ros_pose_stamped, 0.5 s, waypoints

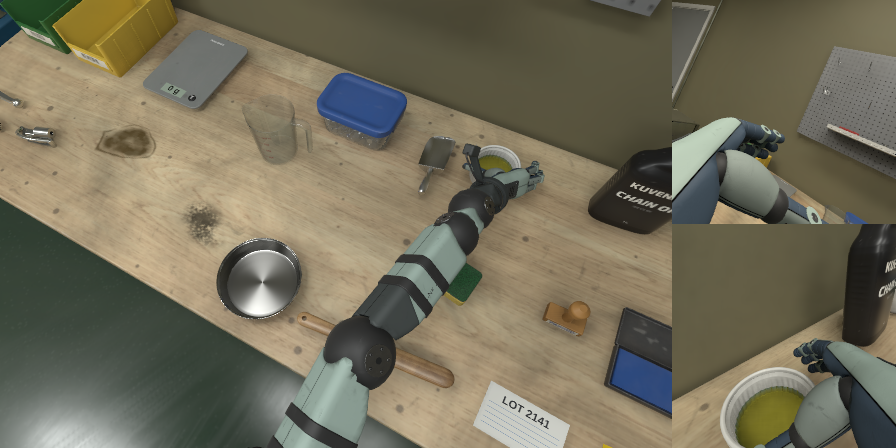R 567 -792 45, 78 -24 -57, -30 -95 -1, 81, tips 13 -25 94, 18 104 95, 3 106 94, -11 105 93. L 434 79 338, 28 -96 -10, -92 -24 -30, 81, tips 13 10 103, 18 -89 104, 3 -89 105, -11 -90 102. Camera 196 -383 732, 44 -9 -89, -28 -96 -4
right_pose: {position: {x: 0.5671, y: -0.7924, z: 0.0454}, orientation: {x: 0.877, y: -0.137, z: 0.457, w: 0.063}}
right_gripper: {position: 0.0806}
right_thumb: {thumb_x: 0.0126, thumb_y: -0.0247, thumb_z: 0.0944}
right_index: {index_x: 0.0176, index_y: 0.1039, index_z: 0.0945}
right_middle: {middle_x: 0.0032, middle_y: 0.1062, middle_z: 0.0938}
right_ring: {ring_x: -0.0105, ring_y: 0.1047, ring_z: 0.0934}
left_pose: {position: {x: 0.4336, y: 0.0789, z: 0.3379}, orientation: {x: 0.518, y: -0.531, z: 0.592, w: 0.315}}
left_gripper: {position: 0.0806}
left_thumb: {thumb_x: 0.0126, thumb_y: 0.0103, thumb_z: 0.1033}
left_index: {index_x: 0.0178, index_y: -0.0890, index_z: 0.1043}
left_middle: {middle_x: 0.0033, middle_y: -0.0895, middle_z: 0.1053}
left_ring: {ring_x: -0.0106, ring_y: -0.0901, ring_z: 0.1021}

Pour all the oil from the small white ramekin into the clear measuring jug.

right_pose: {position: {x: 0.5730, y: -0.7935, z: 0.0380}, orientation: {x: 0.876, y: -0.136, z: 0.458, w: 0.063}}
right_thumb: {thumb_x: 0.0128, thumb_y: -0.0211, thumb_z: 0.0970}
right_index: {index_x: 0.0176, index_y: 0.0984, index_z: 0.0979}
right_middle: {middle_x: 0.0032, middle_y: 0.1020, middle_z: 0.0968}
right_ring: {ring_x: -0.0105, ring_y: 0.0997, ring_z: 0.0968}
left_pose: {position: {x: 0.4334, y: 0.0792, z: 0.3380}, orientation: {x: 0.517, y: -0.531, z: 0.593, w: 0.315}}
